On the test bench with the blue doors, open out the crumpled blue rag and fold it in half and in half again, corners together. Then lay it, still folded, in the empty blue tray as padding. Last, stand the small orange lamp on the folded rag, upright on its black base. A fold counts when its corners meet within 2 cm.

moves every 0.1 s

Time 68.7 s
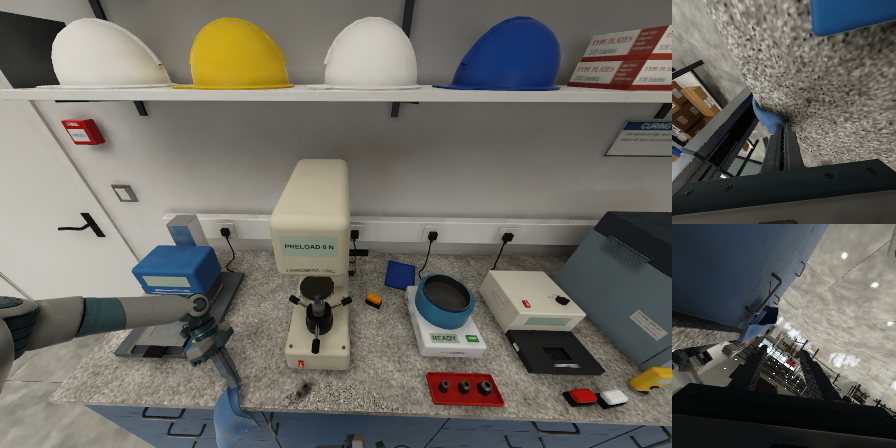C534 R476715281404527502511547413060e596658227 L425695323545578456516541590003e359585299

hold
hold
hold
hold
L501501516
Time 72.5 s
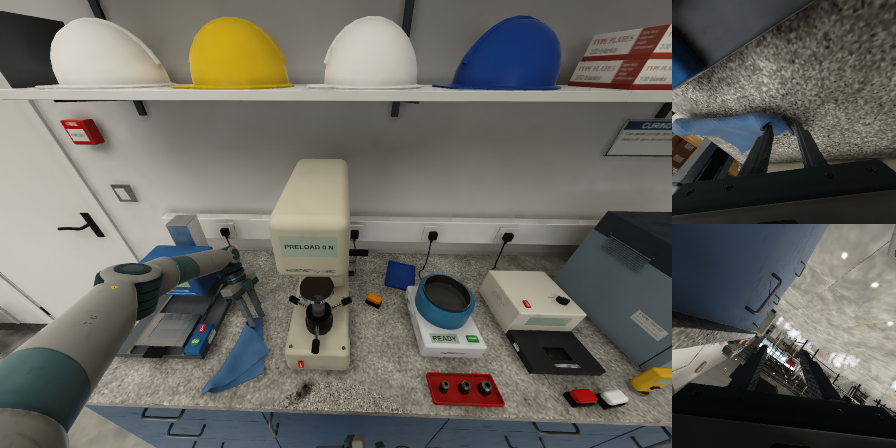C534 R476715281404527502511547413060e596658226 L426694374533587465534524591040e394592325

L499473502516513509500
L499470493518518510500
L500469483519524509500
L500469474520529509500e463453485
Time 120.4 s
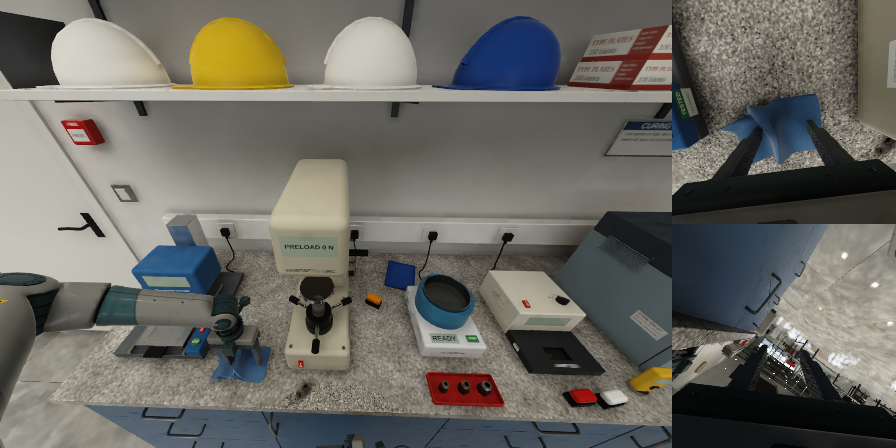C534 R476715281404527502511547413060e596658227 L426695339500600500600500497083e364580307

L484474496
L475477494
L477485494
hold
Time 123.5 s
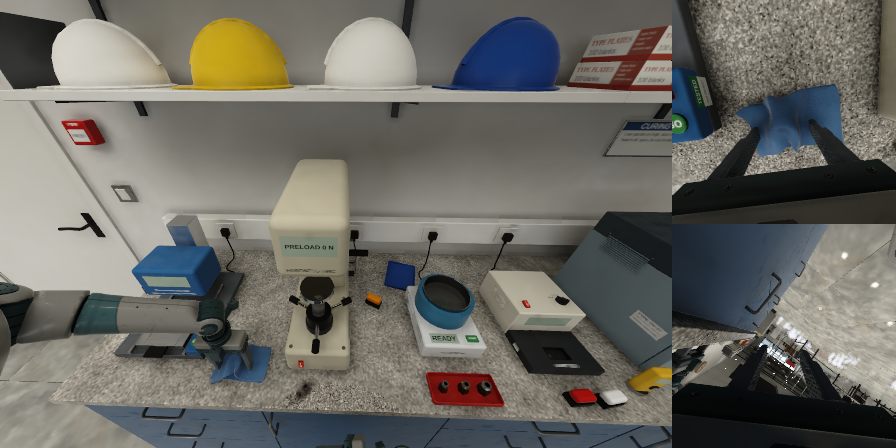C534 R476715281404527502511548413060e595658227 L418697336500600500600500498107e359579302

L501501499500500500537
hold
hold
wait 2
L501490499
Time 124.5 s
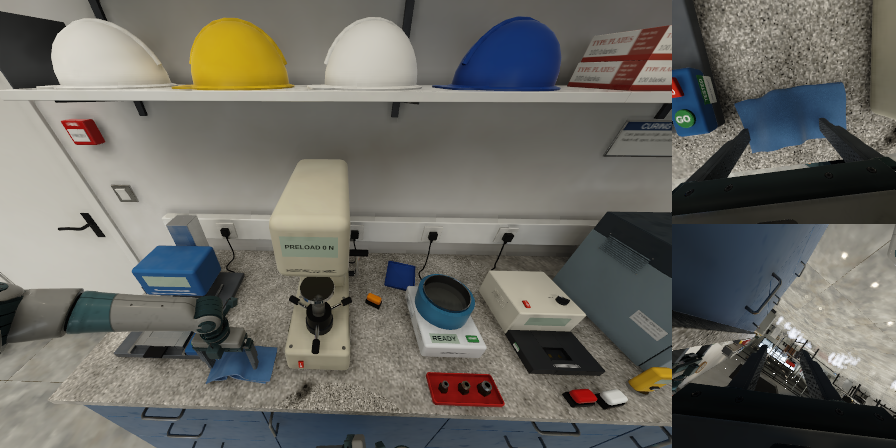C534 R476715281404527502511547413060e596658227 L419692335500600500600500498128e358577301

hold
hold
hold
hold
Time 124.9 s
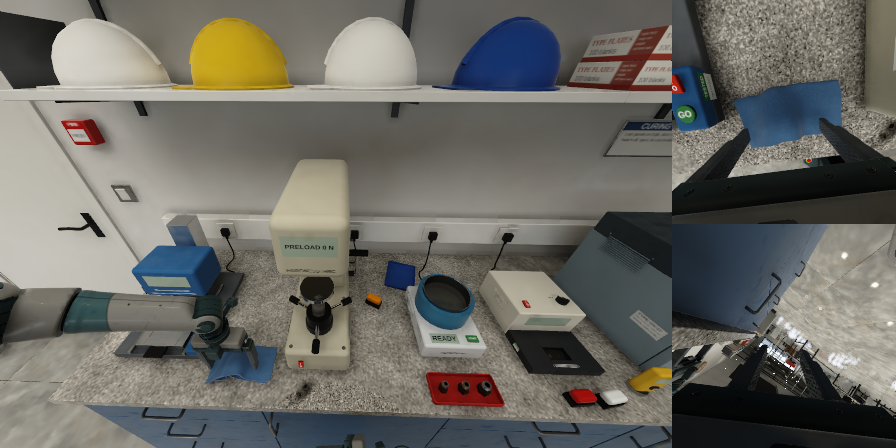C534 R476715281404527502511547413060e596658227 L420691334500600500600500498128e357577300

L501499500500501499460
L502500500
L501503500
L501506499
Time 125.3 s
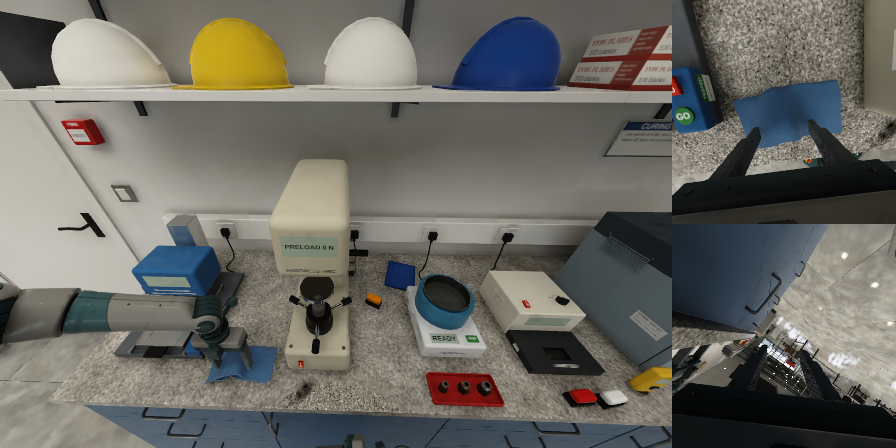C534 R476715281404527502511547413060e596658227 L420691335501600500600499497088e357577300

L501511499
L501514499
L501515499
L501514499
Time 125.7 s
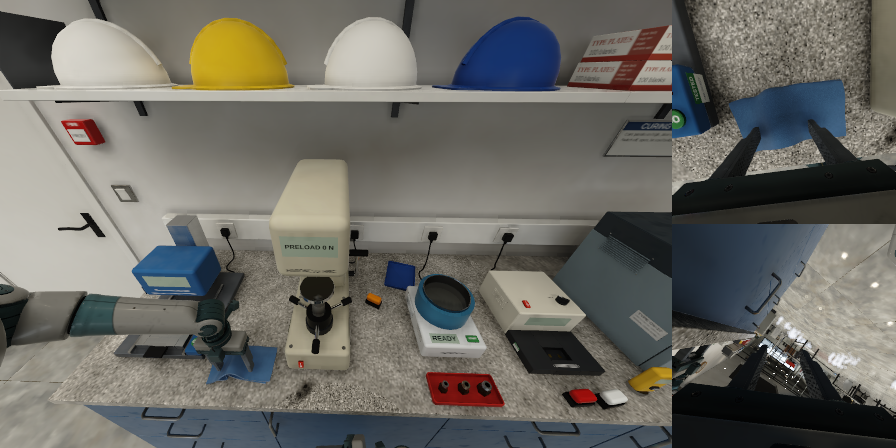C534 R476715281404527502511547413060e596658227 L420695335501600500600499497088e358579301

L501509499
hold
hold
hold
L501501499500500500536
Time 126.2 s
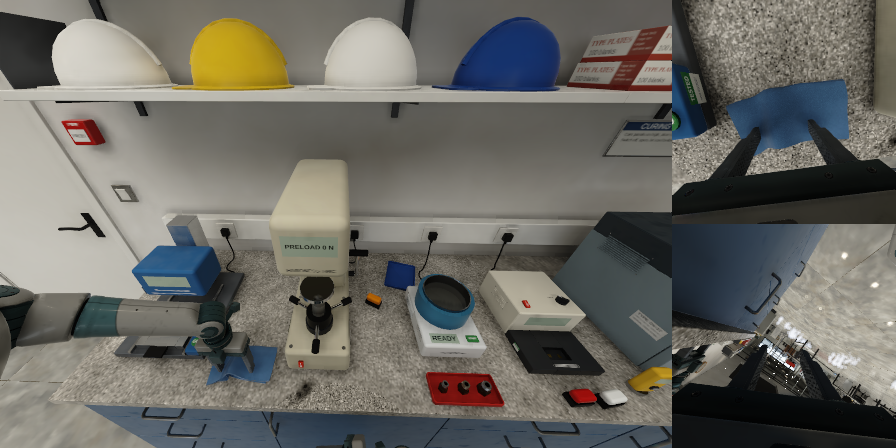C534 R476715281404527502511548413060e595658227 L420697335500600500600500497088e359581301

hold
hold
L500501498
hold
hold
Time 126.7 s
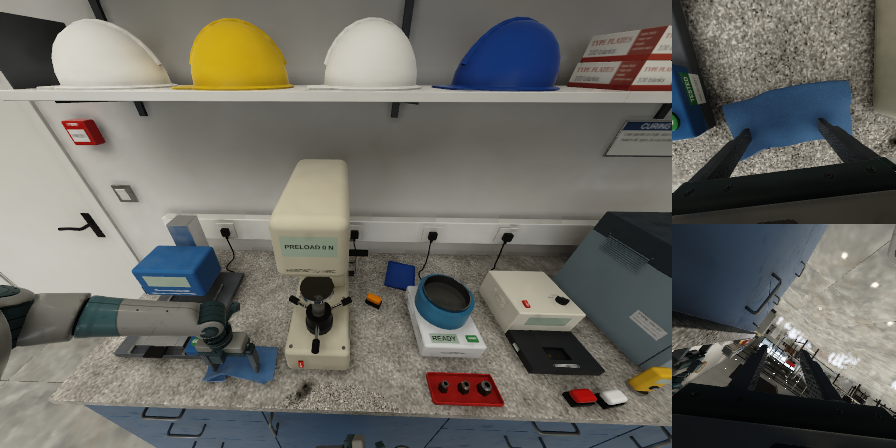C534 R476715281404527502511547413060e595658227 L420697335500600500600500497123e359581301

L500499499
L500500498
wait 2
L500500498500500500490
L500500498500500500490
L500500498500500500490
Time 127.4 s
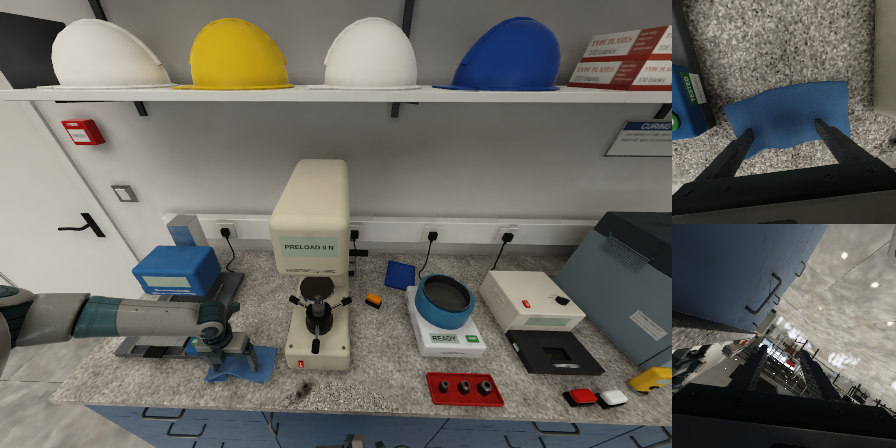C534 R476715281404527502511547413060e595658227 L420697335500600500600500497113e359581301

L500500498500500500490
L500500498500500500490
L501500499500500500490
L501500499500500500490
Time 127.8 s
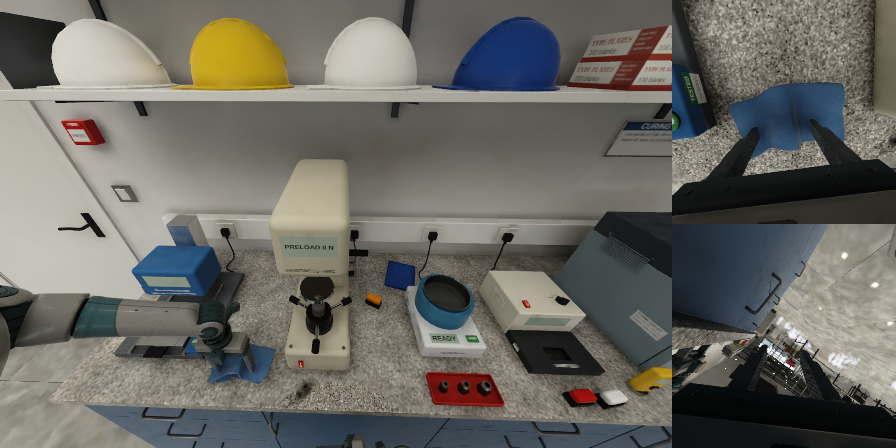C534 R476715281404527502511547413060e596658227 L420697335500600500600500497094e359581301

L501500499500500500490
L501500499500500500490
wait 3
L501490500
L501480503500500501503
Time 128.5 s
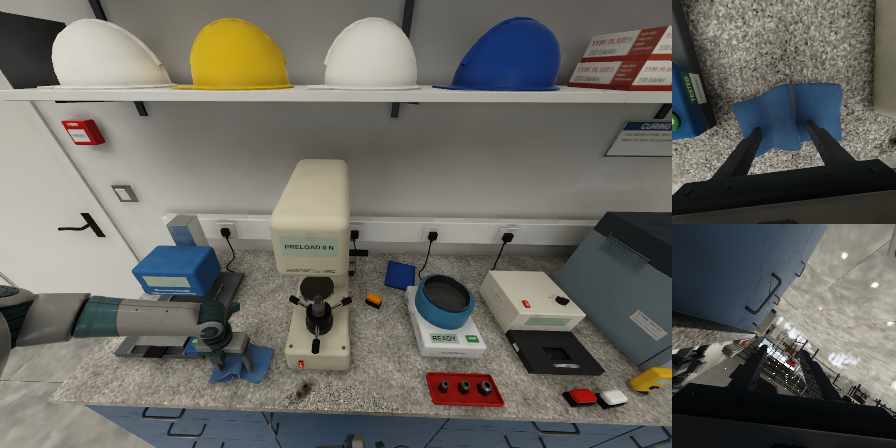C534 R476715281404527502511547413060e596658227 L420697335500600500600500497084e359580301

L504475511
L506477519
L509483526
L510488529
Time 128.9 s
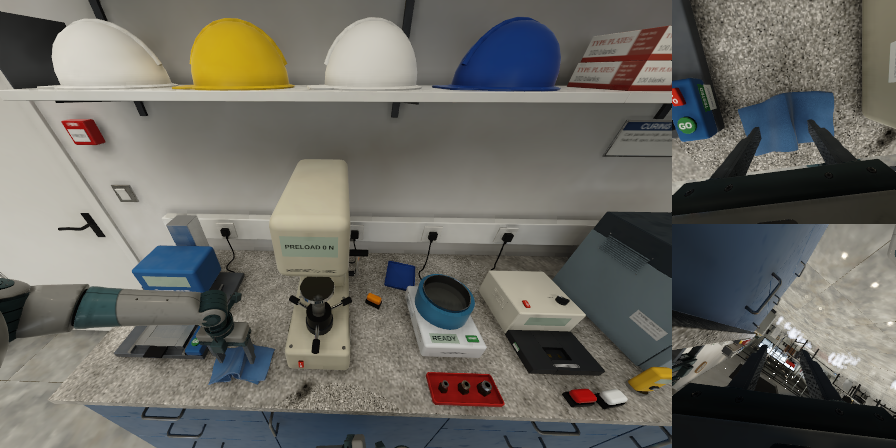C534 R476715281404527502511548413060e596658227 L421690340500600500600500497087e359577303

L508492522
L505496512
hold
hold
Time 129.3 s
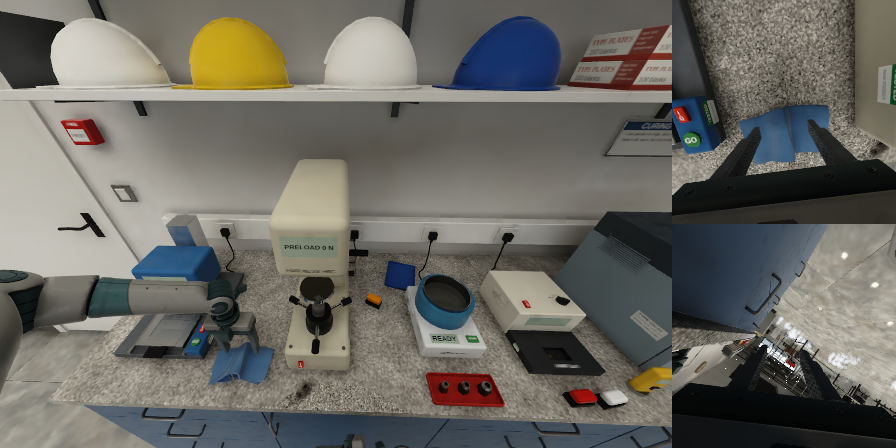C534 R476715281404527502511547413060e595658227 L423688345500600500600500497087e362577306

hold
hold
L500504504500499500485e505501505
L500509508500498500500e507502507
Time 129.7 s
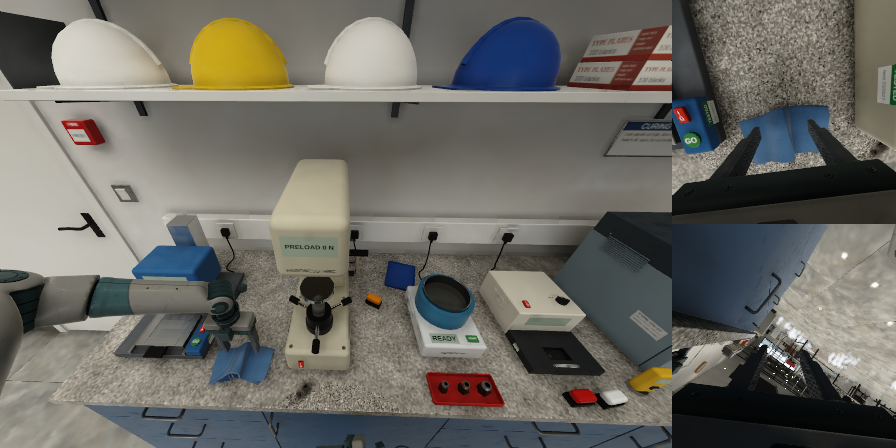C534 R476715281404527502511547413060e596658227 L423688345500600500600500497087e362577306

L500513509500497500500
L500514507
L501514504
L501514501
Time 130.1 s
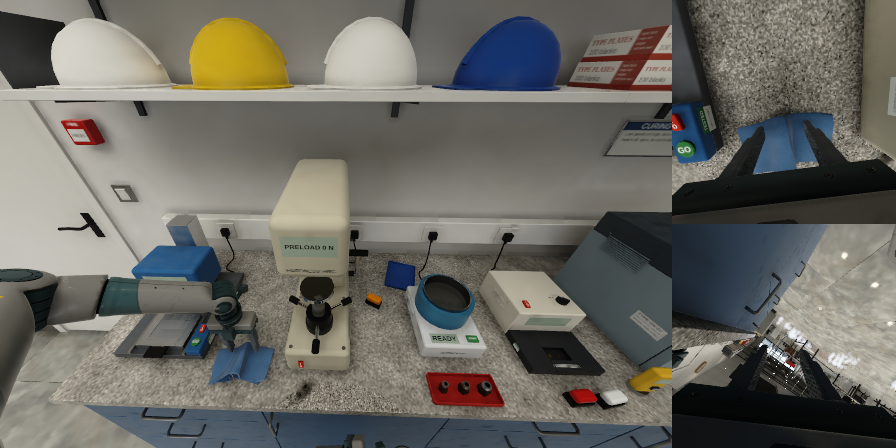C534 R476715281404527502511547413060e596658227 L423693348500600500600500500072e364579308

L501512500
L500511500
hold
hold
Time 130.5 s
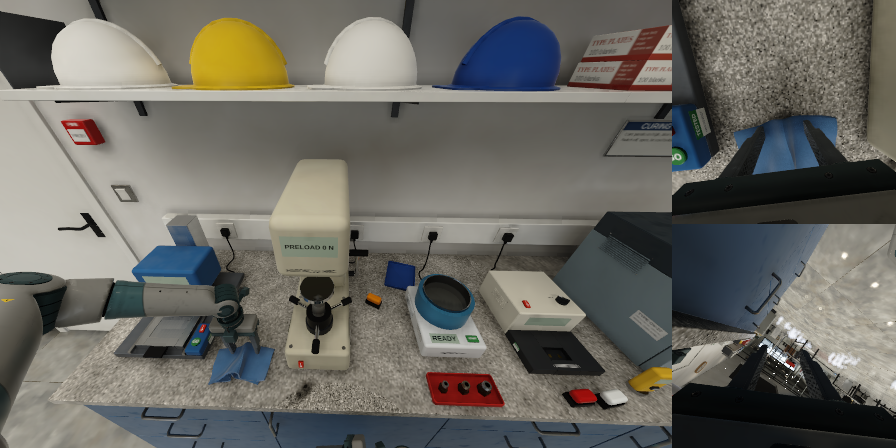C534 R476715281404527502511547413060e596658227 L423697349500600500600500500072e366581309

hold
L501500499
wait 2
L501500499500500500497
L501501499
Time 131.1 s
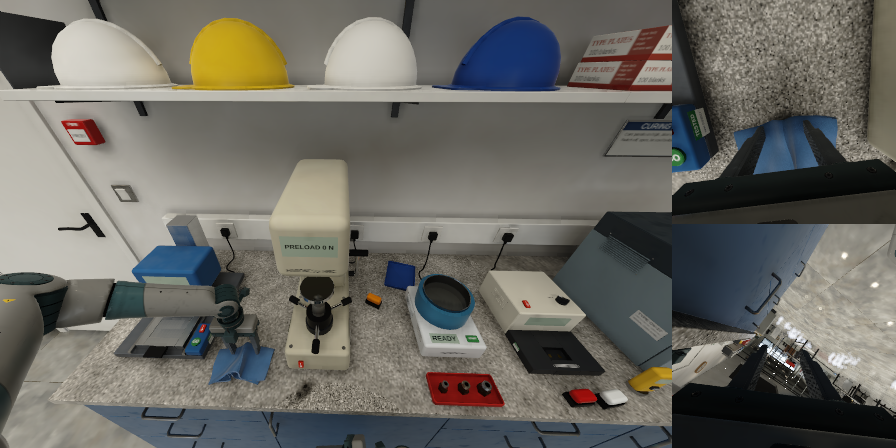C534 R476715281404527502511547413060e596658227 L423697349500600500600500500069e366581309

hold
L500501499500500500497
hold
L500501499500500500497
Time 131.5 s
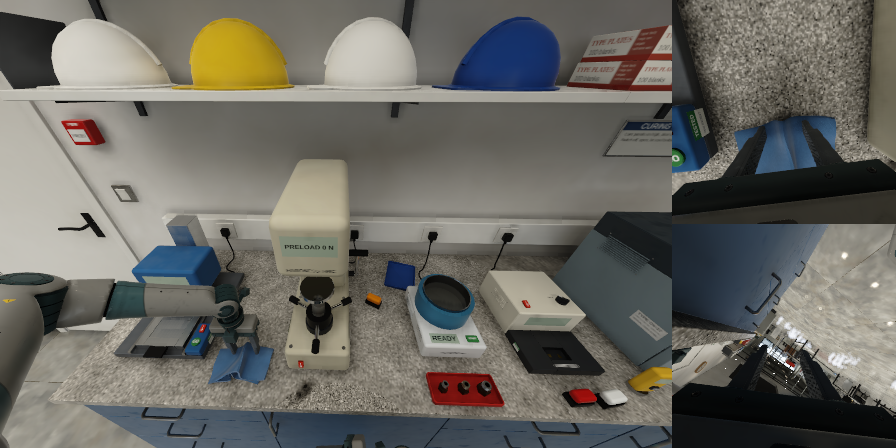C534 R476715281404527502511548413060e595658227 L423697349500600500600500500063e366581309

hold
L500501499501500500497
hold
L500502499500500500497
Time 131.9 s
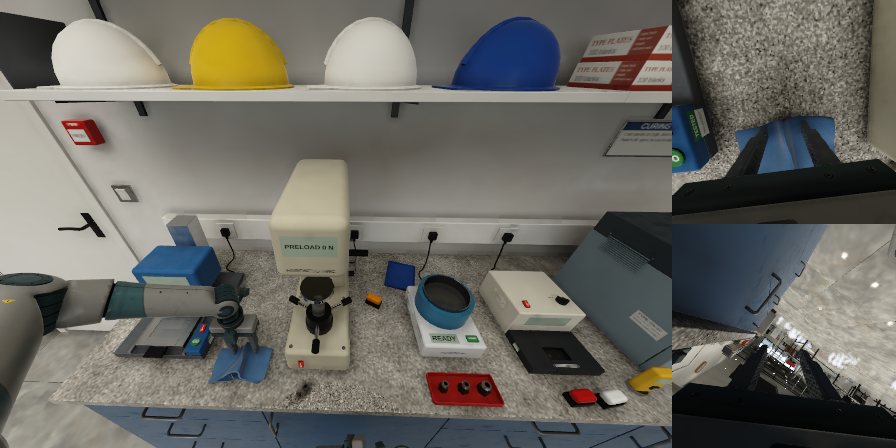C534 R476715281404527502511548413060e595658227 L423698349500600500600500500058e366581309

L500502499500500500500
L500501499500500500497
hold
L500501498500500500497
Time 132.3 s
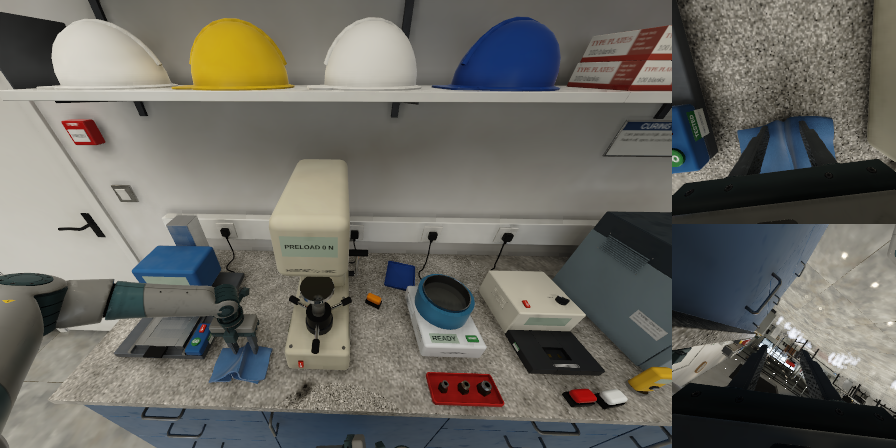C534 R476715281404527502511547413060e595658227 L423698349500600500600500500056e365581309

hold
L500502498500500500497
hold
L500501499500500500497
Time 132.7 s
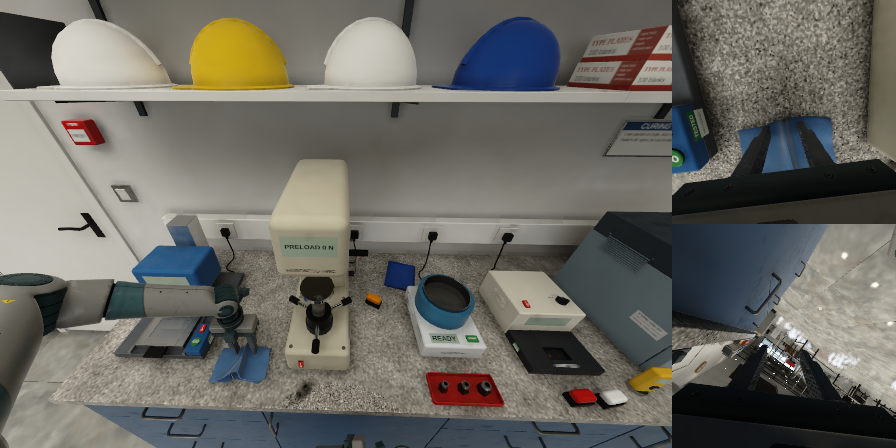C534 R476715281404527502511547413060e595658227 L423698349501600500600499500051e365582309

hold
L500501499500500501497
hold
L500502498501500500497
